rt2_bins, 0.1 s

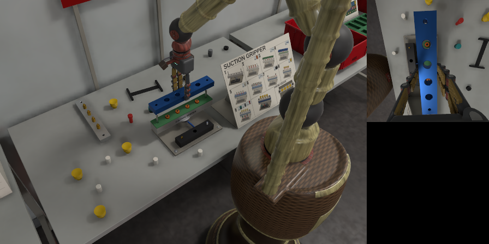R 479 83 202, 0 -1 -100, 99 -13 0, 49. Base. Camera -210 732 1018, 50 -47 -72, -69 -72 -1

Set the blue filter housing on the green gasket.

0 128 128 126 127 128 128 180 128 128 128
